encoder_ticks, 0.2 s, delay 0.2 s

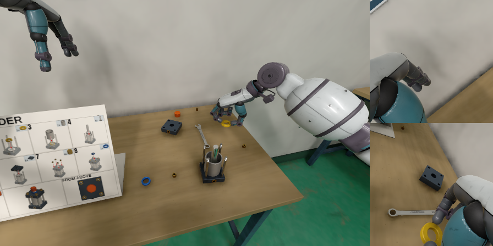R joints 84 51 -44 100 85 -75 -24, 748 -233 946, 0 0 -100, 49 87 0, 18, tips 24 31 134, 25 84 136, 9 56 79. L joints 99 41 -24 106 53 -116 31, 742 306 1233, 0 0 -100, -100 0 0, 119, tips 21 14 152, 30 -130 154, 6 -130 154. Torso joints 399. Base. Camera 234 -8 1363, 79 -7 -62, -9 -100 0
3005,2631,1551,3190,3018,1193,1780,18,24,31,134,25,84,136,9,56,79,3179,2514,1779,3249,2653,733,2404,119,21,14,152,30,-130,154,6,-130,154,399,0,0,2048

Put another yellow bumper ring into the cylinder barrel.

3035,2643,1560,3276,3098,1131,1760,4,25,39,131,27,76,133,9,56,79,3180,2514,1779,3249,2653,733,2404,119,21,13,152,30,-130,154,6,-130,154,399,0,0,2048
